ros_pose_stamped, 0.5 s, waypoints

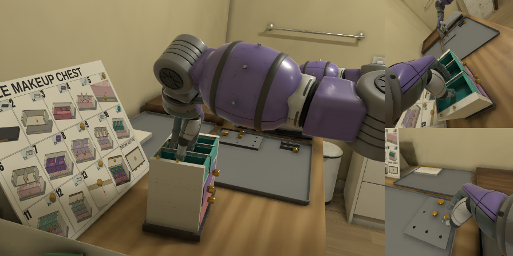R 651 -407 47, -1 55 -84, 100 0 -1, 15, tips 15 25 124, 15 68 126, 6 44 74, -10 40 66. L 688 158 137, 12 1 -99, -8 100 0, 24, tips 15 -27 124, 21 -66 125, 4 -66 125, -12 -67 122. Base. Camera 499 814 426, 24 -92 -32, -95 -28 9
right_pose: {position: {x: 0.6507, y: -0.4065, z: 0.0469}, orientation: {x: -0.680, y: -0.676, z: -0.200, w: 0.205}}
right_gripper: {position: 0.0155}
right_thumb: {thumb_x: 0.0152, thumb_y: 0.0253, thumb_z: 0.1244}
right_index: {index_x: 0.0153, index_y: 0.0680, index_z: 0.1257}
right_middle: {middle_x: 0.0063, middle_y: 0.0436, middle_z: 0.0741}
right_ring: {ring_x: -0.0099, ring_y: 0.0403, ring_z: 0.0660}
left_pose: {position: {x: 0.6880, y: 0.1576, z: 0.1374}, orientation: {x: -0.039, y: 0.997, z: 0.003, w: 0.062}}
left_gripper: {position: 0.0238}
left_thumb: {thumb_x: 0.0146, thumb_y: -0.0273, thumb_z: 0.1243}
left_index: {index_x: 0.0208, index_y: -0.0660, index_z: 0.1250}
left_middle: {middle_x: 0.0039, middle_y: -0.0663, middle_z: 0.1250}
left_ring: {ring_x: -0.0121, ring_y: -0.0670, ring_z: 0.1216}
base: {forward: 0.0000, left: 0.0000, turn_left: 0.000}

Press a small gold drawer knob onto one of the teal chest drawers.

right_pose: {position: {x: 0.6509, y: -0.4067, z: 0.0272}, orientation: {x: -0.680, y: -0.675, z: -0.200, w: 0.204}}
right_thumb: {thumb_x: 0.0154, thumb_y: 0.0254, thumb_z: 0.1244}
right_index: {index_x: 0.0150, index_y: 0.0682, index_z: 0.1257}
right_middle: {middle_x: 0.0062, middle_y: 0.0438, middle_z: 0.0736}
right_ring: {ring_x: -0.0099, ring_y: 0.0404, ring_z: 0.0658}
left_pose: {position: {x: 0.6877, y: 0.1574, z: 0.1376}, orientation: {x: -0.039, y: 0.997, z: 0.002, w: 0.062}}
left_gripper: {position: 0.0240}
left_thumb: {thumb_x: 0.0146, thumb_y: -0.0277, thumb_z: 0.1244}
left_index: {index_x: 0.0207, index_y: -0.0661, index_z: 0.1250}
left_middle: {middle_x: 0.0039, middle_y: -0.0662, middle_z: 0.1251}
base: {forward: 0.0002, left: 0.0000, turn_left: 0.000}
